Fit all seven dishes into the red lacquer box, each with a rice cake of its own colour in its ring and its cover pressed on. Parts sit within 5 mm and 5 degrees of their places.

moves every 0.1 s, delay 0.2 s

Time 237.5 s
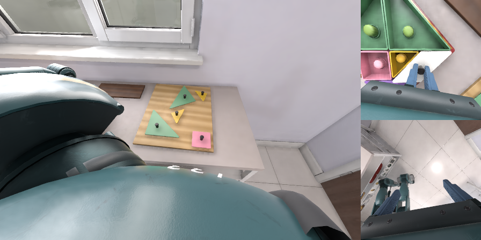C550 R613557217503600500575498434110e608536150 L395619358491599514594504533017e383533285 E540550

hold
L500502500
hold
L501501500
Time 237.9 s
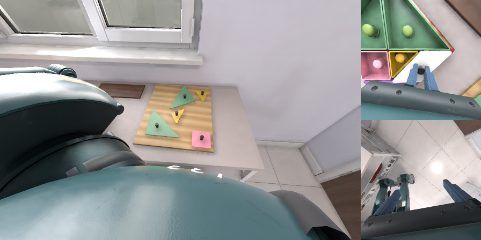C550 R613557217503600500575498434110e608536150 L395620358491599514594504533017e383533285 E540550

hold
hold
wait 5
L499500501
L499501501
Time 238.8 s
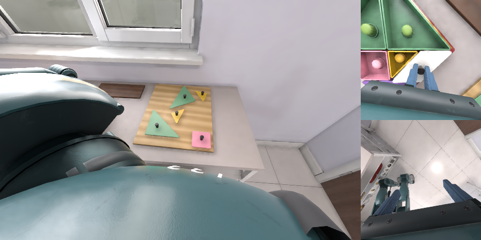C550 R613557217503600500575498434110e608536150 L396620358491599514594504533017e383533286 E540550

L500502500
L501502500
L501502500
L500502500
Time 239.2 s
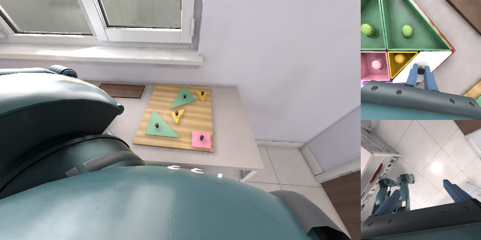C550 R613557217503600500575498434110e608536150 L396621358491599513594504533017e383533286 E540550

L499502500
L500503500
L500503500
L500504500
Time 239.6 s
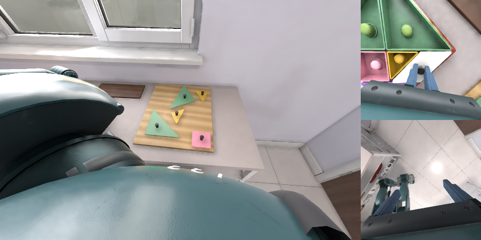C550 R613558217503600500575498434110e608536151 L395622359491599514594504533017e383533287 E540550

L501505500
L501506500
L501507500
L500507500
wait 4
L500506500
L500505500
L501504500e500504500
Re501501501 L501502501
